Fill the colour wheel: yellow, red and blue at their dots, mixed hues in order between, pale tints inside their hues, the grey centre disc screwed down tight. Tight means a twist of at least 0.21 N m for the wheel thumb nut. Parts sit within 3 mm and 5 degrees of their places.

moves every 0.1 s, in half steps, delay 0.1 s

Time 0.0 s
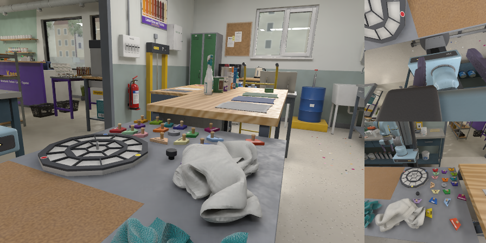C514 R389511386500600500457500410072e326411403

hold
B500504500
B500514500
B500527500
B500540500
B500549500
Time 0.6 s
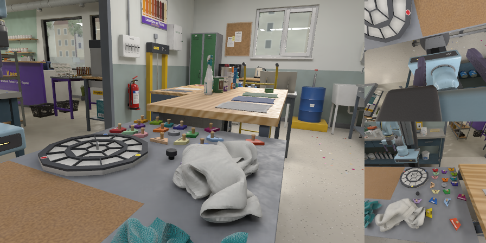C514 R394511396500600500457500410072e330411412

B500556500
B500559500
B501559500
B501555500
B499548500
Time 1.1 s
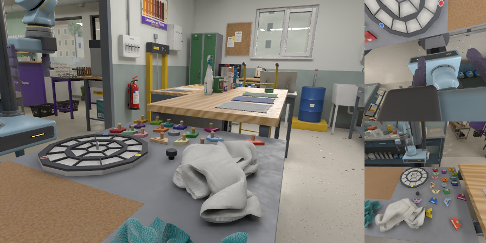C514 R408511424500600500457500410072e344411440

B500539500
B501527500
B500513500
B500502504
B500499516
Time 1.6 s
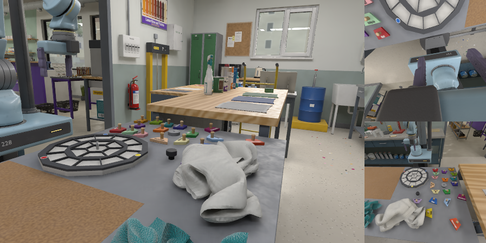C514 R413510436500600500457500410072e349411452

B500499532
B500500547
B500501559
B500501566
B500501568
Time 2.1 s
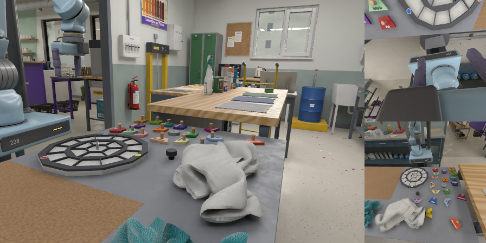C514 R416511452500600500474500403072e351411456

B500500566
B500500560
B500500551
B500500538
B500500522
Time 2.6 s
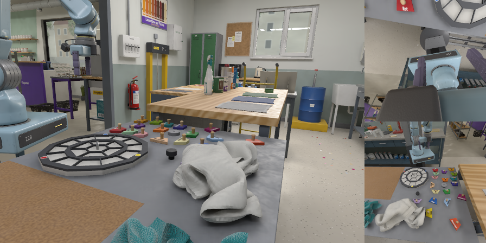C514 R416511472500600500495500400072e351411462

hold
hold
hold
hold
hold
R517504491499490502500
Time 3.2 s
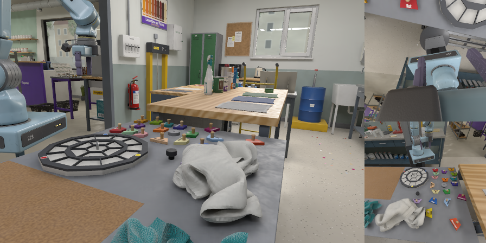C514 R416511473500600500496500400072e351411462

R535508481501478504500
R549508475500472506500
R554508473498468508495
R559508470498466508500
R562510469498464508493
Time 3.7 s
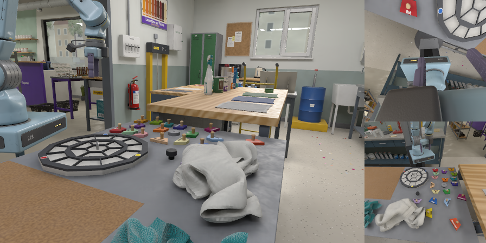C514 R427512467495600499520500402069e366414462

R561510471498464506500
R560512474498464506500
R558510474496464507500
R556508475496466507495
R556508475496466505500
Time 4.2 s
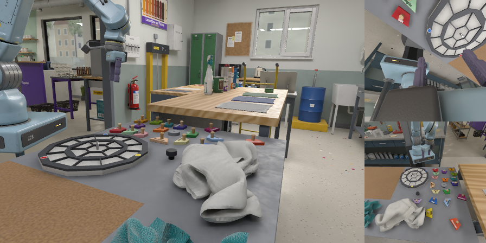C514 R444515459489599494552500415063e383420461

R557510471494464505500
R559512470494464505500
R561514471494466505495
R562514469494466505500
R563516471494464505500
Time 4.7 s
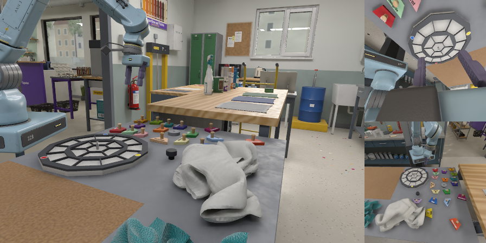C514 R460518451487598485577500436055e397428458

R565516472493464504500
R565516474493466504495
R562514475493466502500
R563516473493464502500
R563516473491464501500
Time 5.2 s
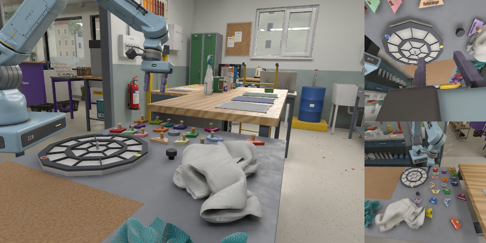C514 R478522444490596475594501466050e410439456

R562516475492466500495
R561516477492464500500
R561514477492464500500
R562514475492464500500
R561516471492464500496
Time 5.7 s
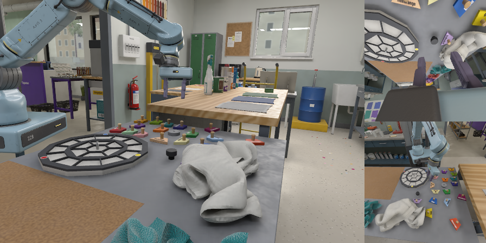C514 R495526437499594466600500499045e420450455

R562518469492466498500
R561518473492466498497
R558520476492464498500
R560524476492464498500
R560526476493464496500
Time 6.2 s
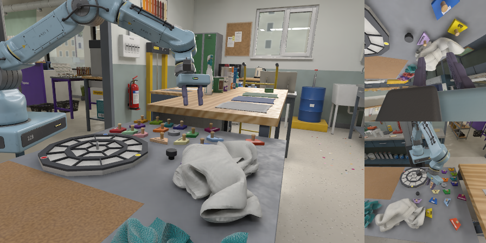C514 R511532430513591461595501533038e428462451

R557530478493464496495
R558530476493464496500
R561534477495464494500
R556536475495466494500
R547536477495466494496
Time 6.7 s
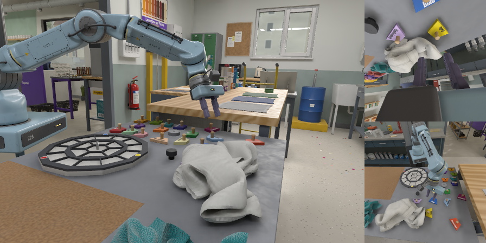C514 R527540423529588463578501562033e434477446

R539536481495470494500
R531536482495476494497
R521532487
R514522490501496498500
R506512495
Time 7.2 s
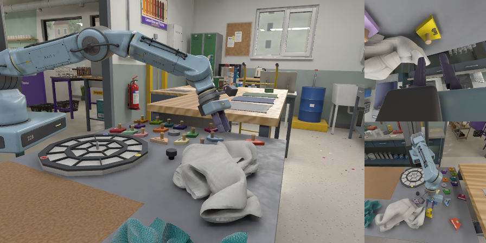C514 R536550418539586466564501577025e437488442

R501504498
hold
hold
R500502500
R502508501
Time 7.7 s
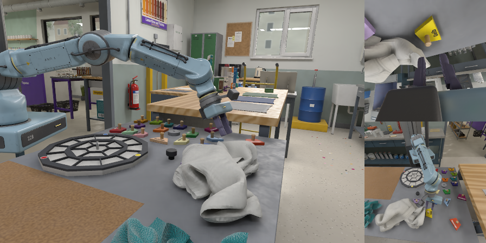C514 R536550418539586467564500577025e437488441

R502512501
R502514501
R502510499
R502510499
R502510499
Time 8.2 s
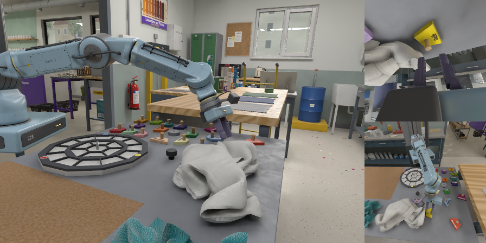C514 R537554418539586467564500577025e438491442

R502512499
R502512499
R503510497
R501508496
R502510494
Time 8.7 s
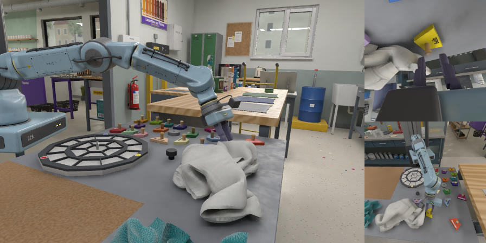C514 R537557417539586467564500577025e438494441

R504512495
R505512497
R504510499
R503510497
R504512495
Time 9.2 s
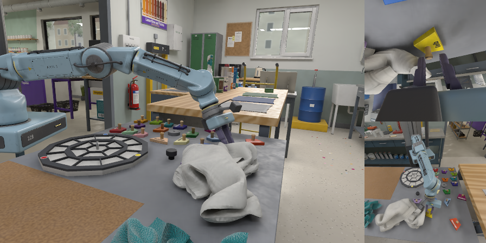C514 R538560416539586467564500577025e439499442

R503510497
R503508497
R505510497
R505512497
hold
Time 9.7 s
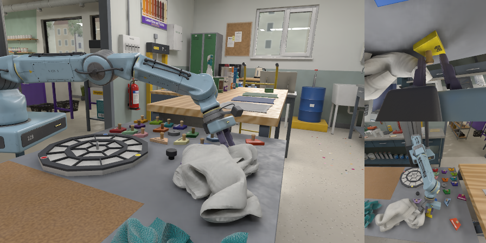C514 R540562415539586467564500577025e440504442

hold
hold
R500500500500500500485
hold
hold
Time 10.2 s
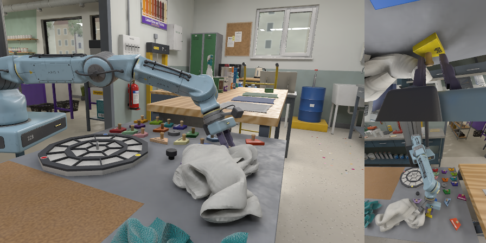C514 R540563415539586467564500577017e440505442

hold
hold
hold
R500500500500500500496
hold
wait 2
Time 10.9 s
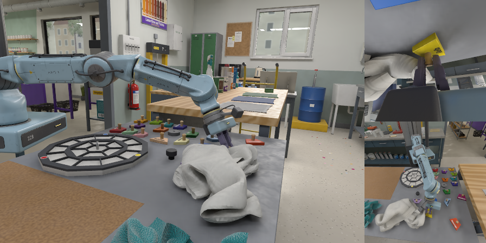C514 R540563415539586467564500577014e440505442

hold
R499486502
R500472508
R496456513
R491448516500502500500
R477438514500510500500
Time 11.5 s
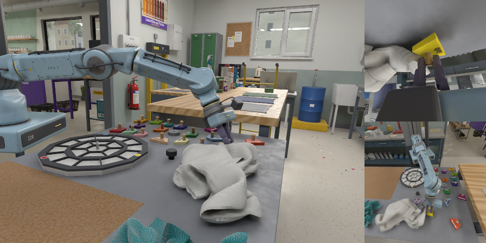C514 R539554418539586467564500577014e439495443

R461438511500518500500
R446446506500528500500
R437460502500534500500
R434472498499536502500
R433478494501536502500
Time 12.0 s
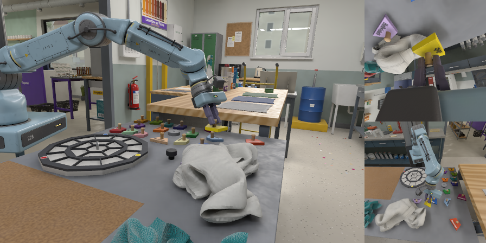C514 R524541419530585457582500557014e432471447

R435486493502536501500
R436492491500538500500
R440496490499538502500
R442498491499536502500
R440500490500536500500
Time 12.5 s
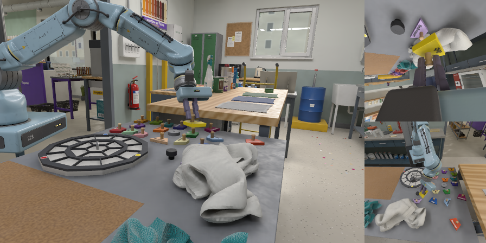C514 R508539417515586451596500529014e427461450

R441500488500536500500
R439504488500536500500e488480498
R439506488500536500500
R439508488499536502500
R438508489501536502500
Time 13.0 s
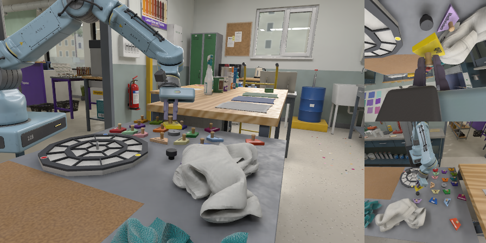C514 R490540413496586448600500492014e423454451

R440512490502536501500
R443514489500536500500
R443518489500536500500
R442520491500536500500
R441528488500536500500
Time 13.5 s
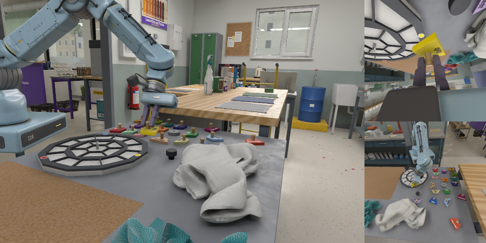C514 R473544410479586453591500458014e421451451

R445538489499532502500
R455544490499528502500
R467542490500522500500
R483536493500512500500
R492530498500506500500
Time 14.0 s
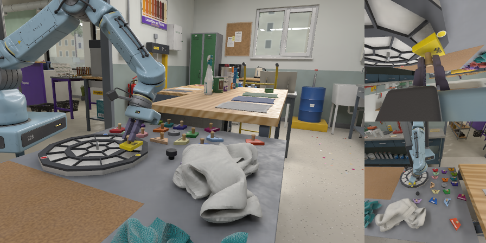C514 R463555408468586459579500439014e423455448

R498516501
hold
R500500500
hold
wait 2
R500500500502498501500
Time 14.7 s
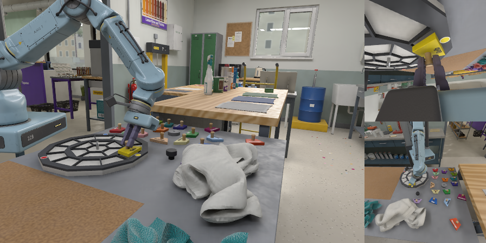C514 R463557408468586459578500438014e424456448

R499502502
R498502501
R498502501
hold
hold
hold
